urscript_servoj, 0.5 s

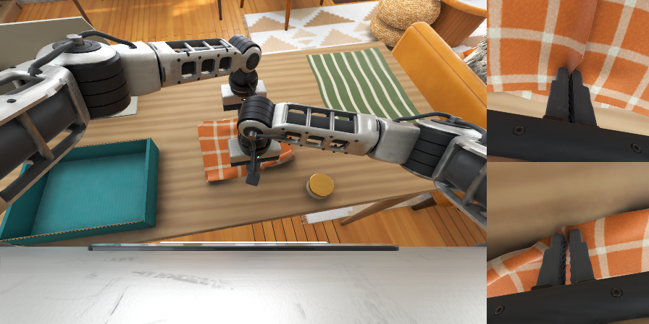R joints 49 19 -83 100 -129 89 68, 343 -23 14, 0 0 -100, -17 99 0, 7. L joints 70 0 -98 50 83 -74 -119, 494 -1 19, -8 -1 -100, -17 99 1, 2. Torso joints 451. Base. Head 0 63. Camera 102 0 523, 45 0 -89, 0 -100 0
servoj([0.8581, 0.3359, -1.4426, 1.7404, -2.2503, 1.5583, 1.1927]) # right
rq_move(239) # right
servoj([1.2250, 0.0084, -1.7023, 0.8724, 1.4492, -1.2922, -2.0746]) # left
rq_move(250) # left
set_torso([0.451])
set_base([0.000, 0.000, 0.0000])
set_head([0.0002, 1.1002])

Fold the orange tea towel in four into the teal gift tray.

servoj([0.8544, 0.3352, -1.4465, 1.7309, -2.2529, 1.5527, 1.1894]) # right
rq_move(245) # right
servoj([1.2251, -0.0026, -1.6837, 0.8404, 1.4770, -1.3216, -2.1056]) # left
rq_move(139) # left
set_base([0.000, 0.000, -0.0002])
set_head([0.0022, 1.0992])
